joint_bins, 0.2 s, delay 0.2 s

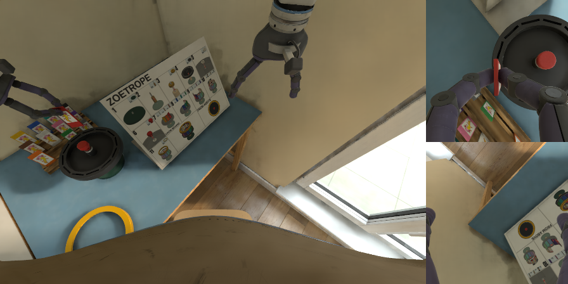R joints 124 9 -103 89 -84 32 78, 392 -118 1042, 0 0 -100, 0 100 0, 126, tips 0 -74 146, 0 74 147. L joints 104 68 -97 73 -83 30 111, 413 447 959, 15 -46 -87, -97 -24 -4, 0, tips 0 7 146, 0 -8 146. Torso joints 476. Base. Camera 91 3 1328, 50 0 -86, 0 -100 0

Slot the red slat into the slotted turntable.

128 128 128 128 128 128 128 255 128 128 128 128 128 128 126 117 106 128 149 139 124 0 128 128 128 128 128 128 128 128 128 128
